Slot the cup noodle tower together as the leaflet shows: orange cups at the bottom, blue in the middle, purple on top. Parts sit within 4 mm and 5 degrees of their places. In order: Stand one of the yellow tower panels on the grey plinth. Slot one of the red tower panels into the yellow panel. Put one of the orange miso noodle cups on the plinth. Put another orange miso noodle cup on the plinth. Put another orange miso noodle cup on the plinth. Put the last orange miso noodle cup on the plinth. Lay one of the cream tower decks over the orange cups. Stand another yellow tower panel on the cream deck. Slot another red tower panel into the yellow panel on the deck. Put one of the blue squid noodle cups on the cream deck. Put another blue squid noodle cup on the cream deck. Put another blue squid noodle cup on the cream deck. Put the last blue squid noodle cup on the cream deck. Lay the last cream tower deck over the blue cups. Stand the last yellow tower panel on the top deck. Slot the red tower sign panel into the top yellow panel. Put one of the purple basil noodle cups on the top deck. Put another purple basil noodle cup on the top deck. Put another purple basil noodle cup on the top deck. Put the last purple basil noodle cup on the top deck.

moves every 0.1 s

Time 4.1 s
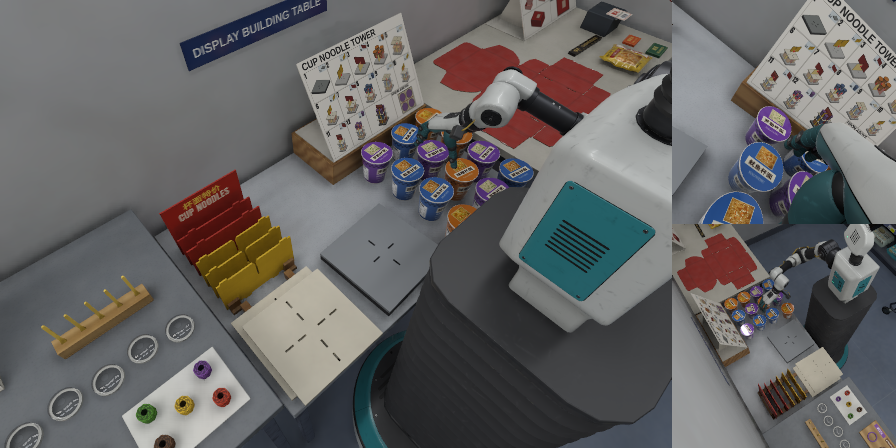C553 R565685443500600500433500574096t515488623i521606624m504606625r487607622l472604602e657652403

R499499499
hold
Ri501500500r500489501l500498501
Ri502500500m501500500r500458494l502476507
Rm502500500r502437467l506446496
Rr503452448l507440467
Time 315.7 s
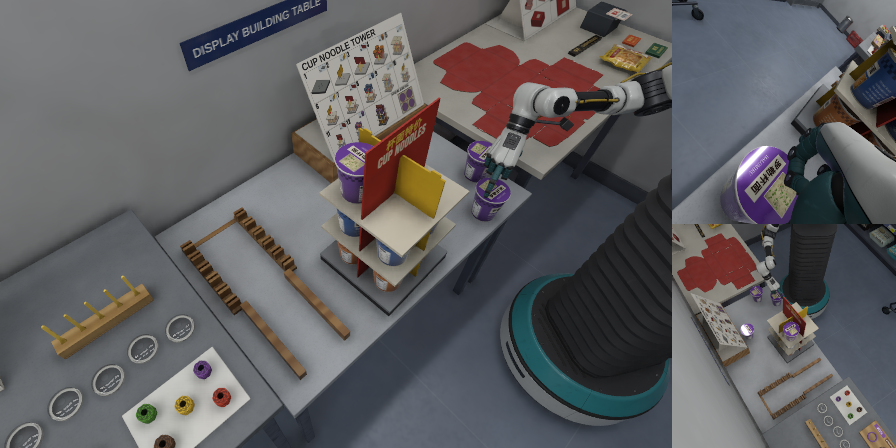C553 R616711444500600500446500416061t512504624i519535573m504625621r490540566l479539559e705662472

R502513499501501500500
R501517498
R501517499500500501500
R501514499
R501511499
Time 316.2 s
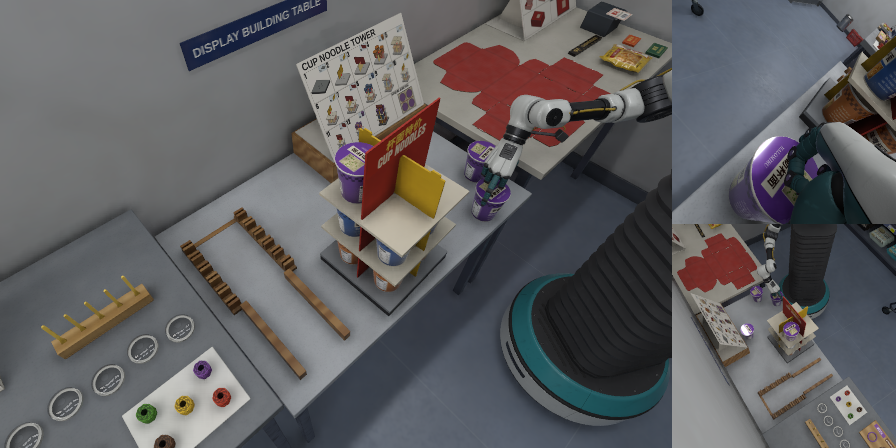C553 R616720444499600500446499416061t512504624i519535573m504625621r490540566l479539559e706664468

R500505499
hold
R501499499
hold
Rt502509500m500490503
Rt502511500m500487504
Rm500488503
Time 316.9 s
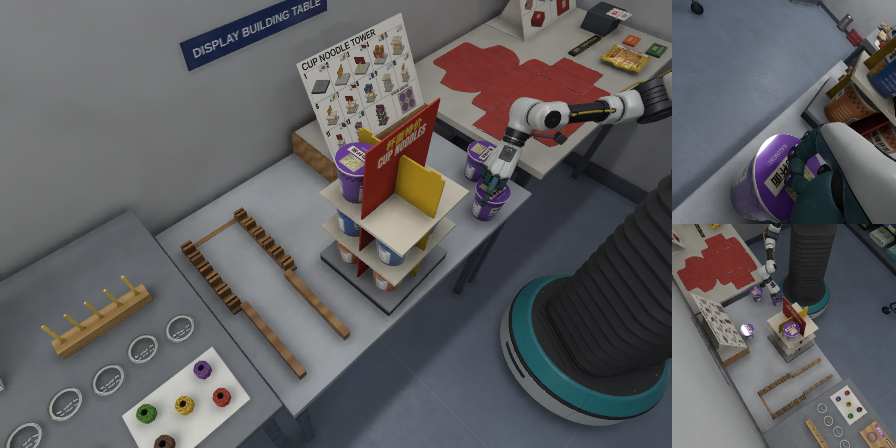C553 R616722444499600500446499416050t513511624i519535573m504617623r490540566l479539559e706664467

Rm501491502
Rt501507500m501487502
Rt502510501m501485503
Rt502513500m501484502
Rt502517500m501485503
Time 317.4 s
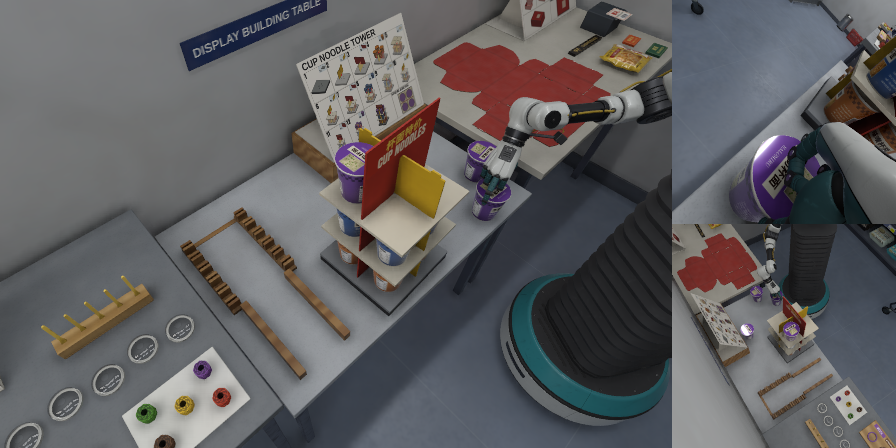C553 R616722444499600500446500416047t515511625i519535573m504611624r490540566l479539559e706664467

Rt501520498
Rt501523497m501487503
hold
hold
hold
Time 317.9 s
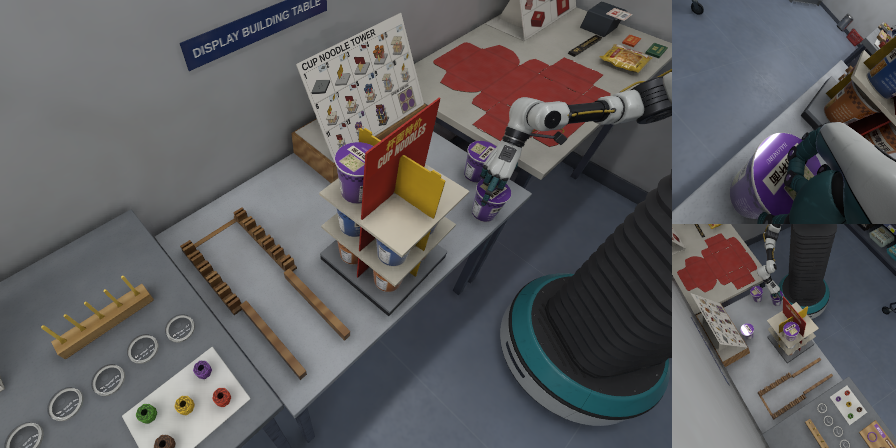C553 R616722444499600500446500416045t517514625i519535573m504614624r490540566l479539559e706664467

R500495499
R500491499
R500484499
R499476498500501500500
R493466493500506500500
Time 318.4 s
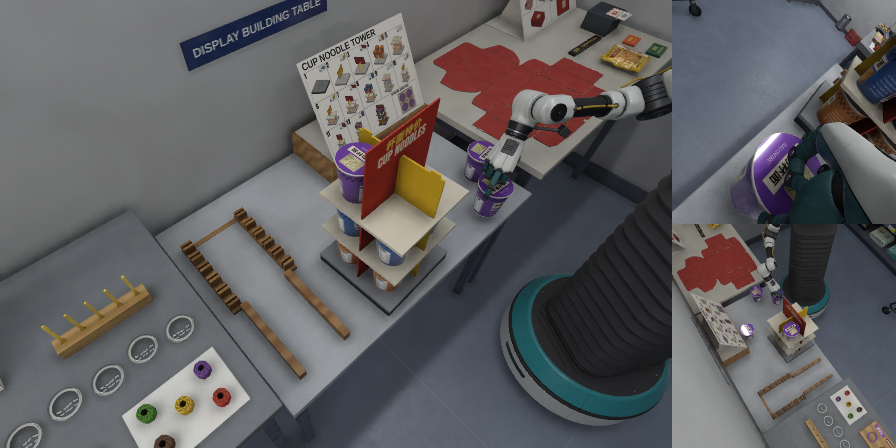C553 R616716443499600500445500416045t517515625i519535573m504614624r490540566l479539559e706663469

R486458487500510500500
R481455482500513500500
R479455480500515499500
R478455479500515500500
R478455479500515500500
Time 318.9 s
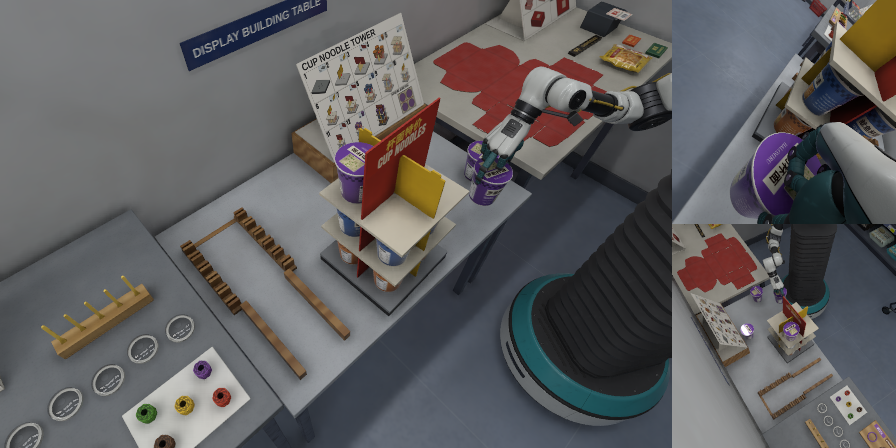C553 R605690433499600500425499434045t517515625i519535573m504614624r490540566l479539559e698664461

R479455479500515500500
R479454479500515500500
R479454479501515500500
R479453479501516500500
R479453479500516500500
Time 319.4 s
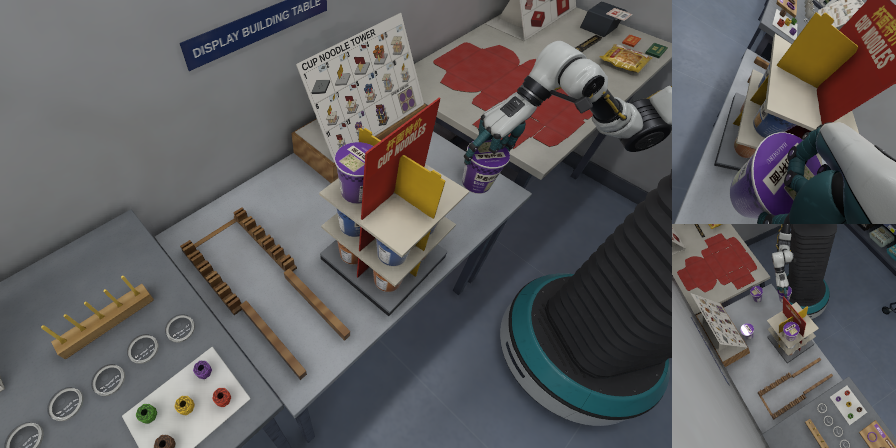C553 R593666422500600500409500459045t517515625i519535573m504614624r490540566l479539559e682661439

R479455479500515500500
R480457480501514500500
R482459481501513500500
R487467486500511500500
R492478491500507501500
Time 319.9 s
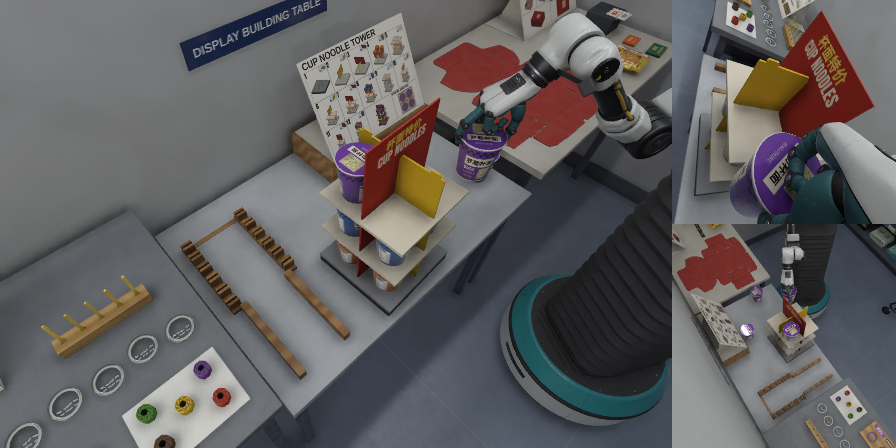C553 R583647414501600500402501481045t517515625i519535573m504614624r490540566l479539559e667648420

R496488495
R500495498500501500500
hold
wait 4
R502498499
hold
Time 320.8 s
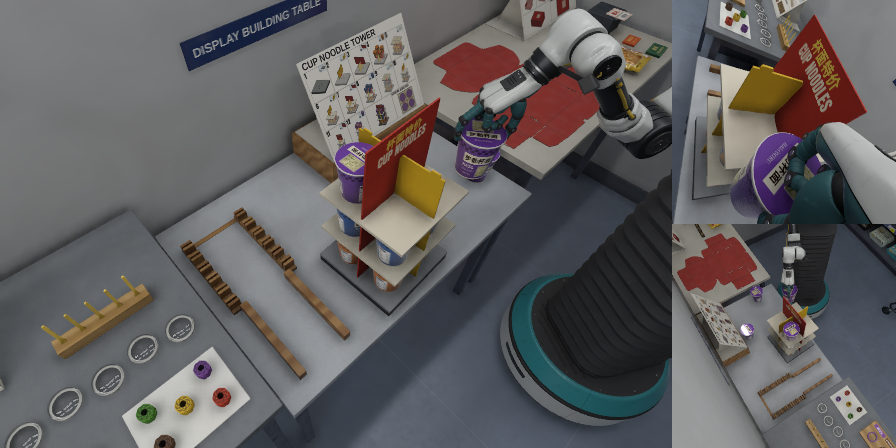C553 R582645413500600500401500484045t517515625i519535573m504614624r490540566l479539559e666646418

hold
R492498494
R482498488
R475498484501500501500
R472498483
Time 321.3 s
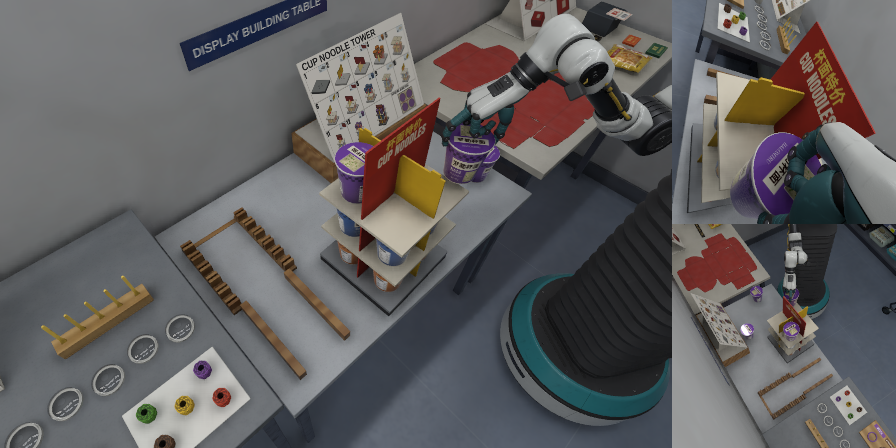C553 R573645408500600500401500484045t517515625i519535573m504614624r490540566l479539559e663641416

R472498483
R473499483
R476502484
R479504487
R488508492
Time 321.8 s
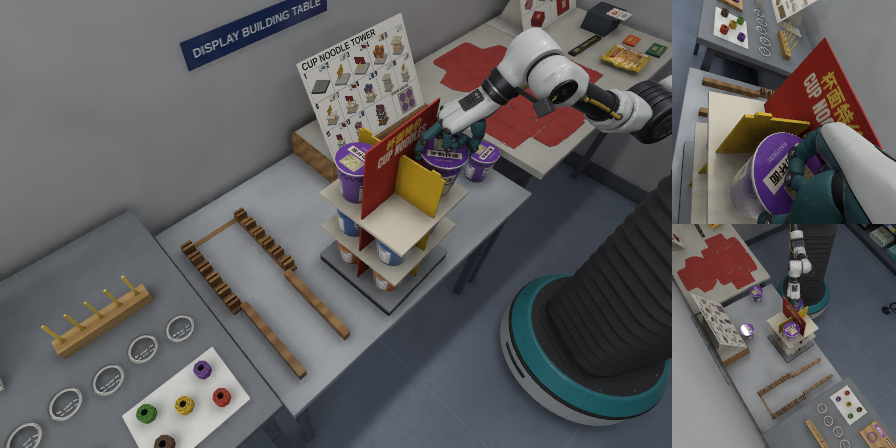C553 R559647400500600501401501483045t517515625i519535573m504614624r490540566l479539559e656630412

R497510496
R501507498
hold
hold
Rt497493500m500509498
Rt495480498m500513495
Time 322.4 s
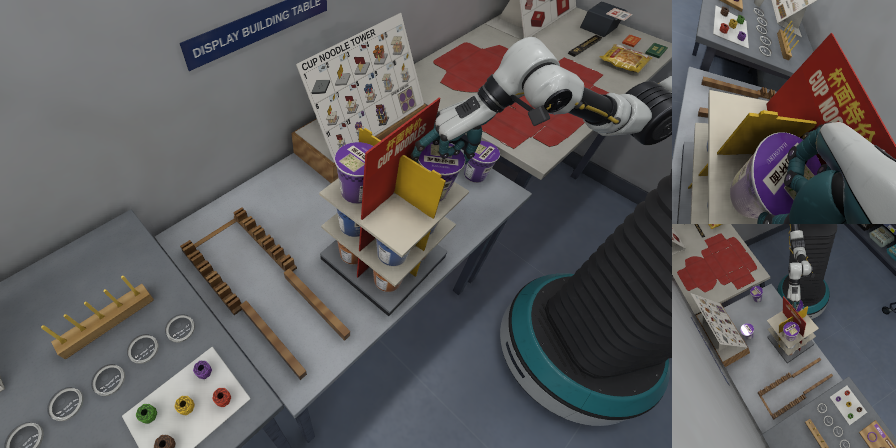C553 R559650400500600500401500484046t517514625i519535573m504616624r490540566l479539559e656630412

Rt495479498m500515493
Rt497487498m500510496
Rt499501500m500501501
Rt500508501m500495503
Rt501508501m500495503
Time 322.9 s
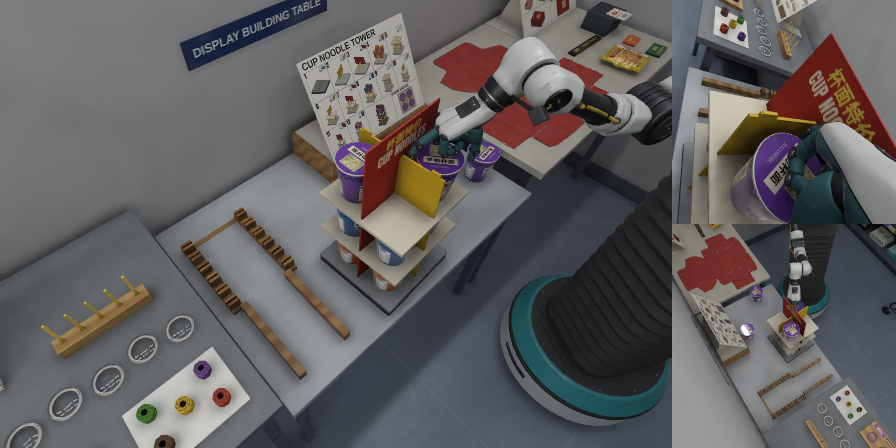C553 R559650400500600500401500484067t512499624i519535573m504628620r490540566l479539559e656630412

hold
hold
Rt500501500
Rt500501500
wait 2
R501494500
R501489500
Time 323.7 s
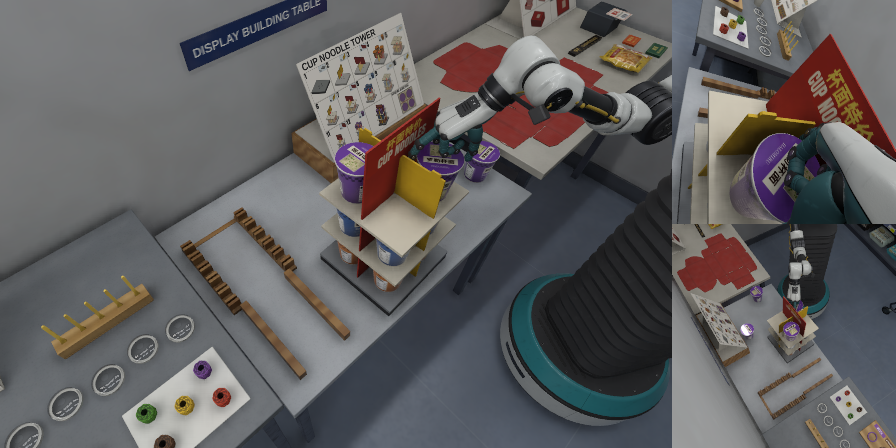C553 R559649400500600500401500484061t512504624i519535573m504625621r490540566l479539559e656630412

R502482499
R505477500501501500500
R518477506503504499500
R533481513504508499500
R540493521505511498500
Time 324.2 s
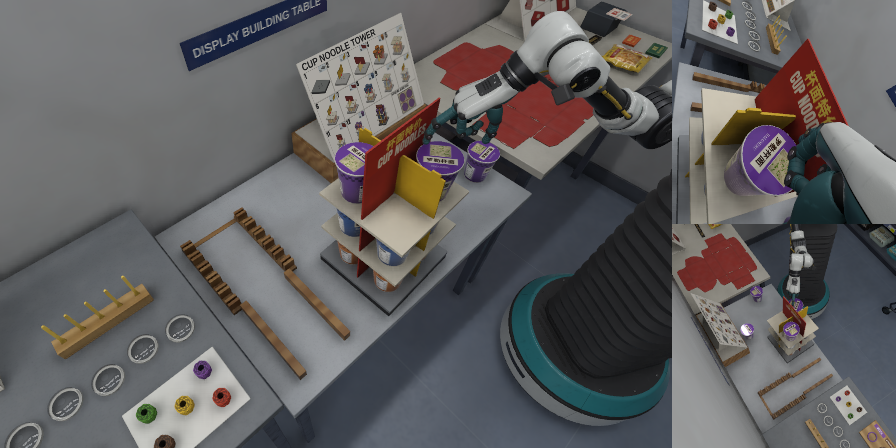C553 R568639404500600504400501492061t512505624i519535573m504625621r490540566l479539559e657631410

R539505527505513498500
R533518531503513498500
R527527533502511498500
R523533534501510498500
R521535533501510499500
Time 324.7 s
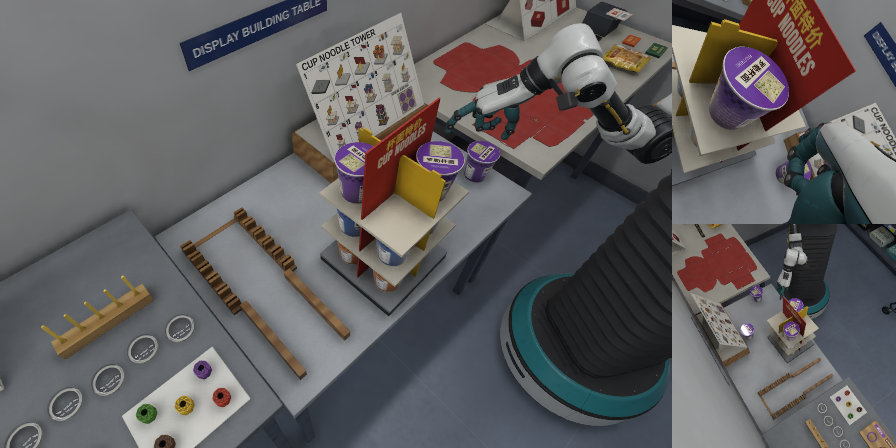C553 R583652422505600508401503513061t512505624i519535573m504625621r490540566l479539559e668647416

R521535533501510499500
R521534532501509500500
R520534531501508500500
R521535531502508500500
R521534530502508500500
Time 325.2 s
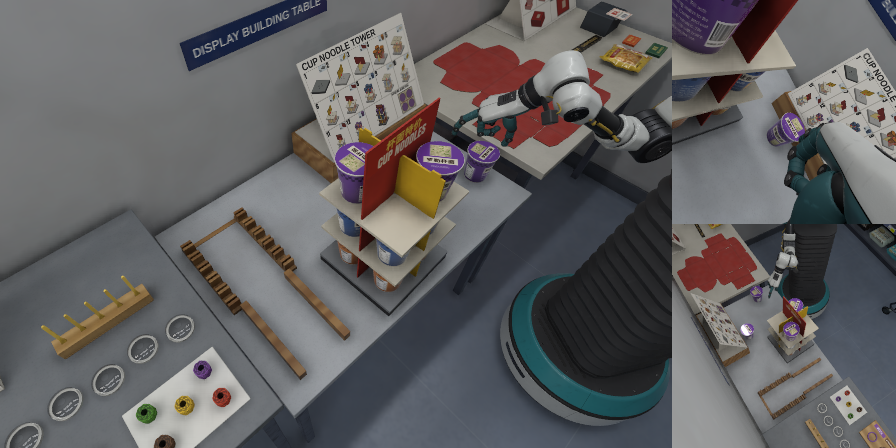C553 R594672439506599509405503530061t512505624i519535573m504625621r490540566l479539559e682661430

R521534530502508500500
R521535531502508500500
R521534531502507500500
R521533531502507500500
R522532532502507500500
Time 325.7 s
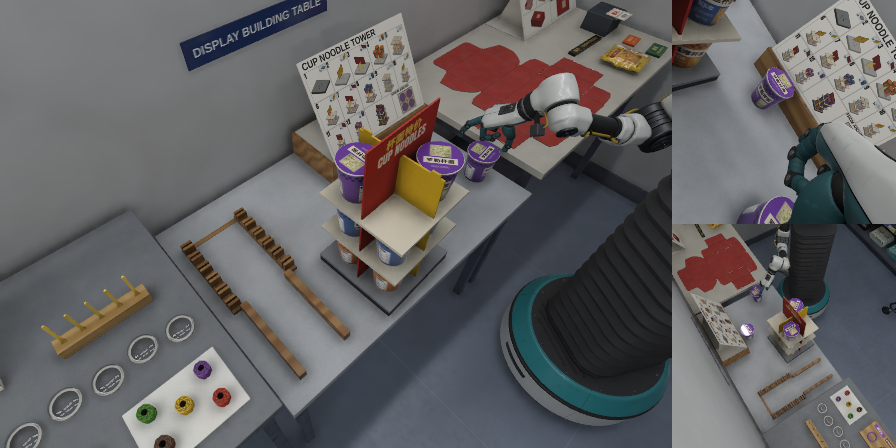C553 R605692457507599511410502543061t512505624i519535573m504625621r490540566l479539559e698668445

R522532532502506500500
R522532533503506500500
R521530531503506500500
R519527528502506500500
R514521521502504500500
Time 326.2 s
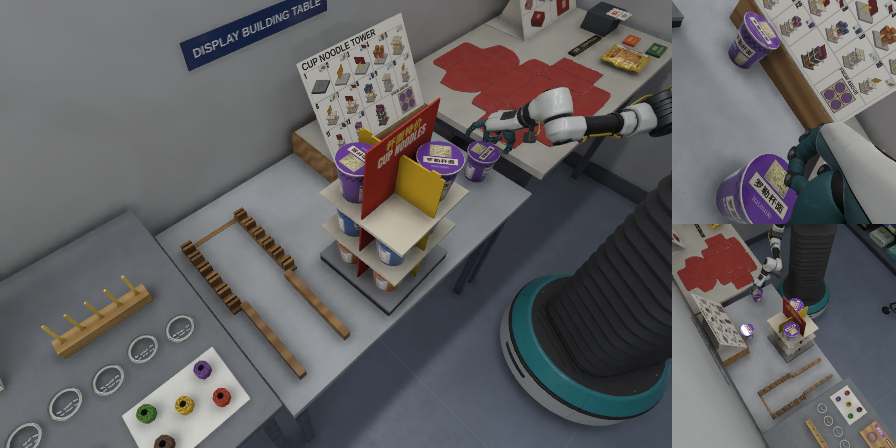C553 R615707473509599514415501552061t512505624i519535573m504625621r490540566l479539559e711668460

R510514514502503500500
R505506506
hold
hold
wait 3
R499498499
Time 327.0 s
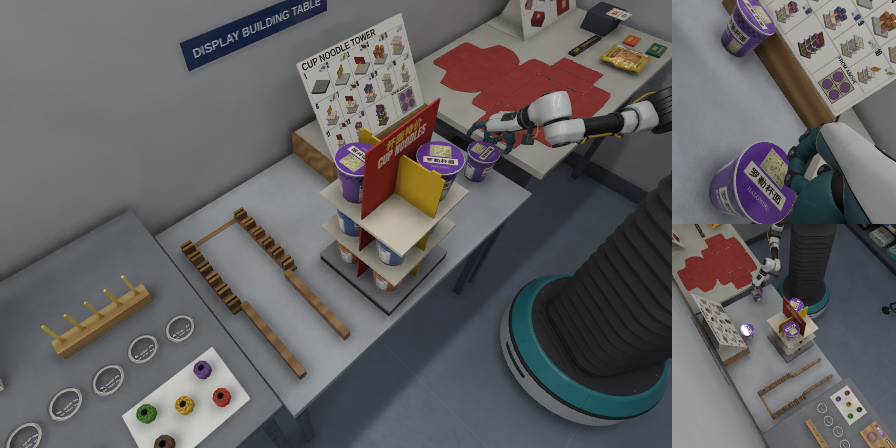C553 R618711477509598515416500554061t512505624i519535573m504625621r490540566l479539559e714668462

hold
hold
hold
R501507499
R500514499
R500517499
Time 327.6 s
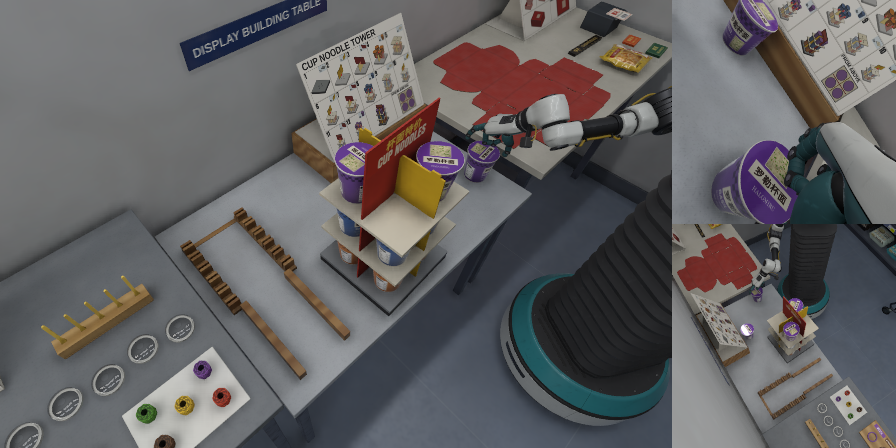C553 R617715477510598515416500554061t512505624i519535573m504625621r490540566l479539559e714668461

R500516498
R500514498
R500511499
R500506499
hold
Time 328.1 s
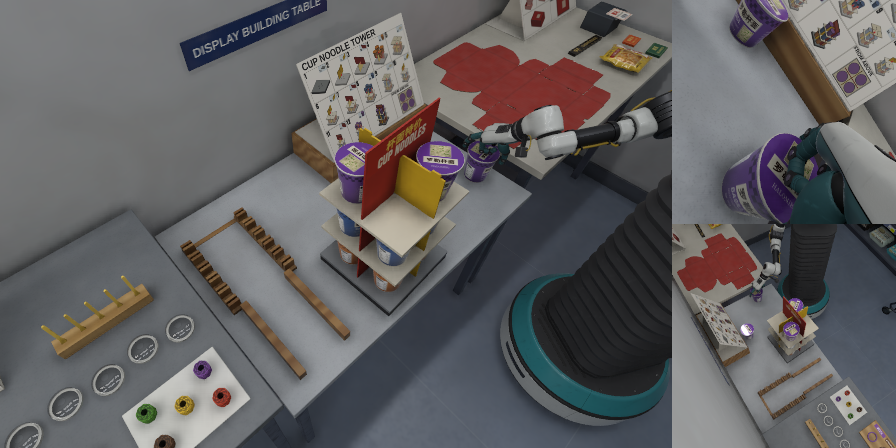C553 R617722477510598515416500554061t512505624i519535573m504625621r490540566l479539559e714669459

hold
hold
Rt502510500m500489504
hold
Rt501508500m500490503
Rm500493501
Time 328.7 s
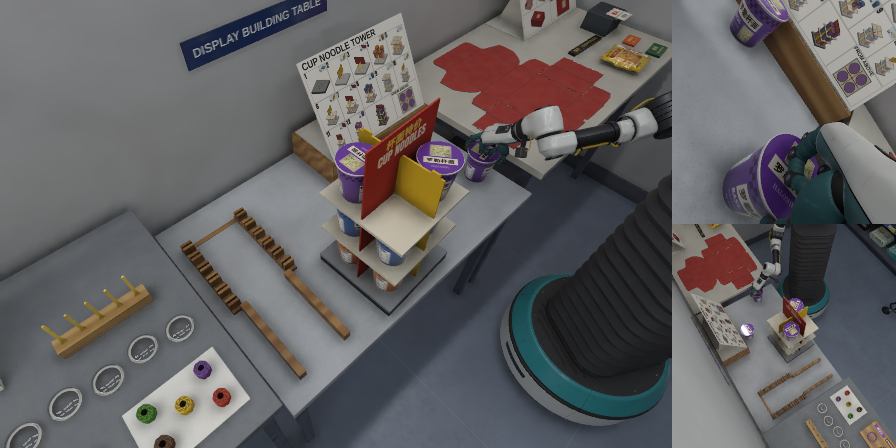C553 R617722476509598515416500554048t514512624i519535573m504616625r490540566l479539559e714669459

Rt501506500m500492501
Rt501508500m500491501
Rt502511499m500490501
Rt502513499m500488502
Rt501515498m500486502
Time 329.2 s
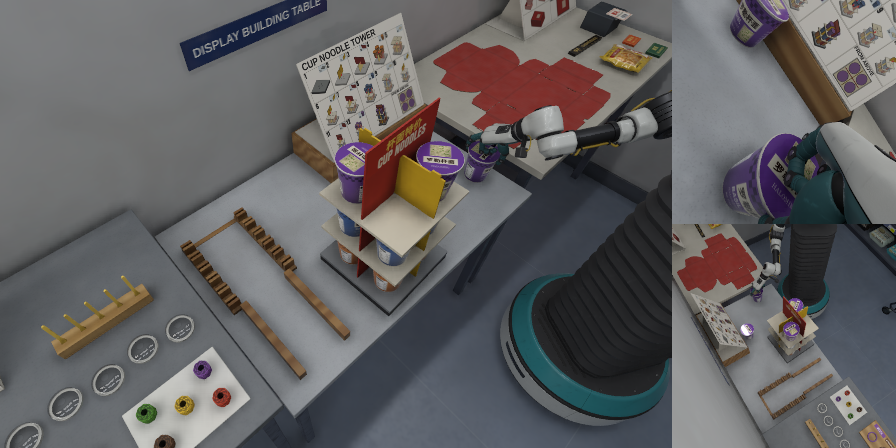C553 R617722476510598515416500554046t516513624i519535573m503613624r490540566l479539559e714669459

Rt500516498m501484502
hold
hold
R501495499
R501491499t497502500m501497502
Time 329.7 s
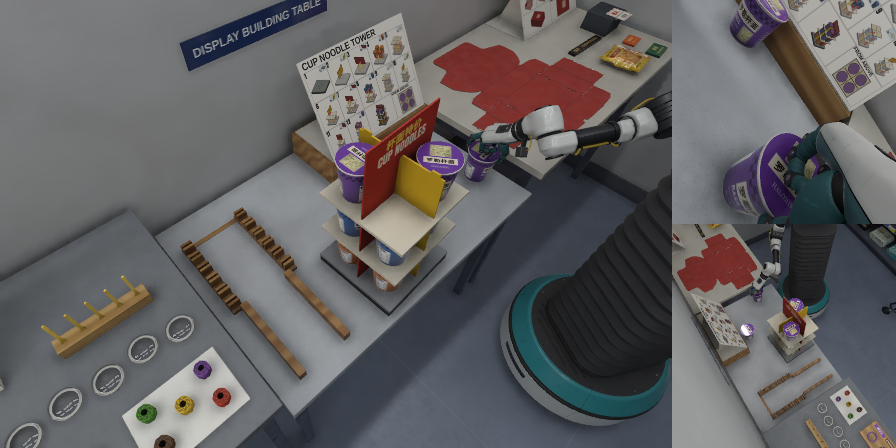C553 R617721476509598515416500554045t516513624i519535573m503612624r490540566l479539559e714669459

R500487499t497503500m501495503
R500484500t497504500m502492504
R500481499t498508500m501488504
R501483499t499511500m501485503
R501490499t500515499m500487502
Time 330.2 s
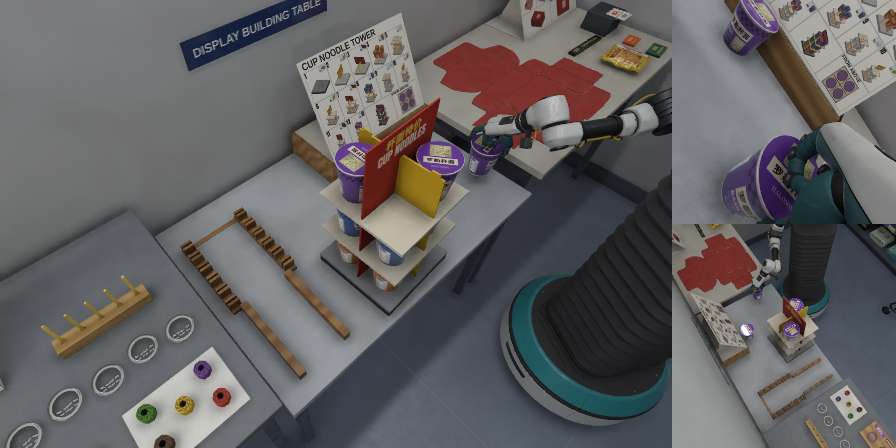C553 R617714476509598515416500554048t514510625i519535573m505611626r490540566l479539559e714668461

R500496499
hold
hold
B501499501
B506494510
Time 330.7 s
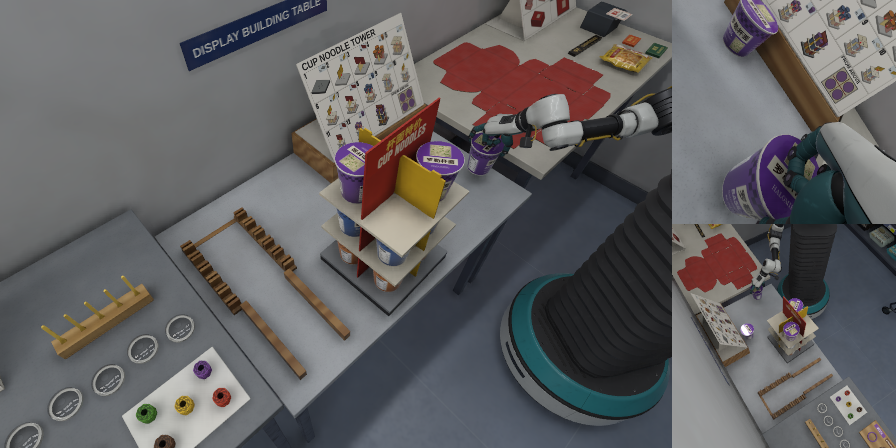C553 R617713476509598515416500554047t514511625i519535573m504612625r490540566l479539559e714668461

B517486527
B527477544
B534472555
B537470559
B534472553
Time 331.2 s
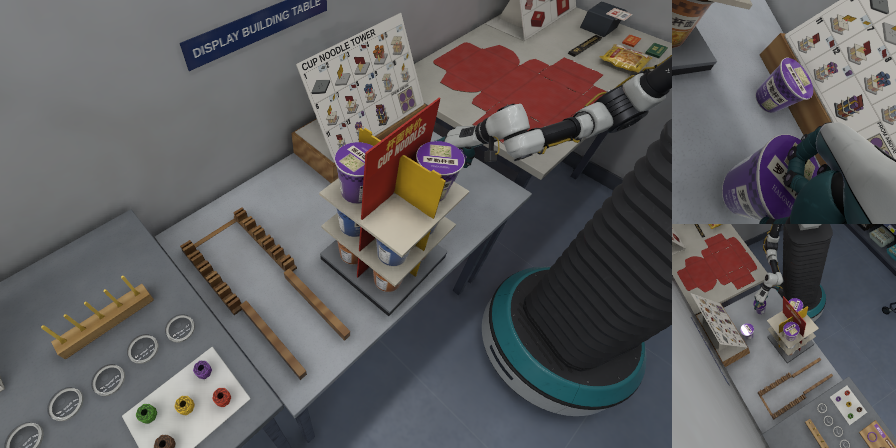C553 R583714462507598516407500538047t514511625i519535573m504612625r490540566l479539559e684668464

B526478541
R507494497500500501500 B515488524
hold
hold
hold
